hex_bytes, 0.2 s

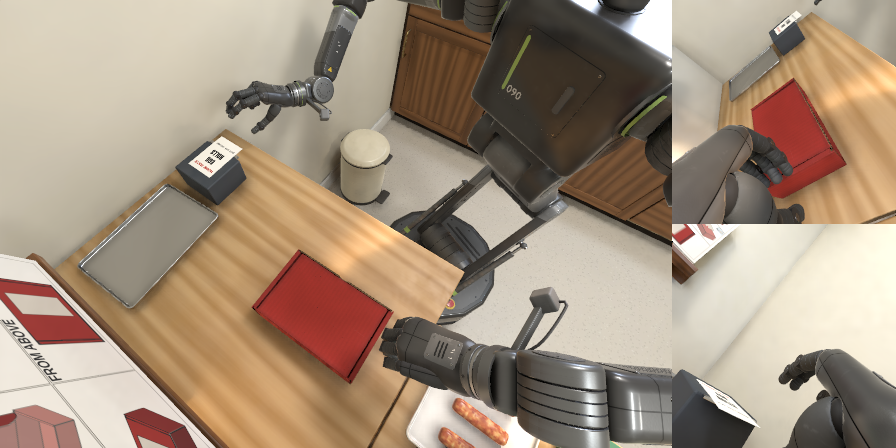R -241 571 616, -77 47 -42, -41 -88 -23, 73, tips 15 3 124, 24 91 126, 6 92 125, -10 40 66, -21 39 60. L 122 526 63, 0 100 0, 87 0 -50, 30, tips 15 -24 125, 21 -69 125, 4 -69 125, -12 -70 122, -27 -72 109. Base. Camera 1539, -1 88 48, 100 1 0

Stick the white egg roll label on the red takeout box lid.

86178B9138007F880675080186C8018007B680080079D8008008008008008008007FC7FE802800800800B06800800800800800800800800800800800800800800800800800800
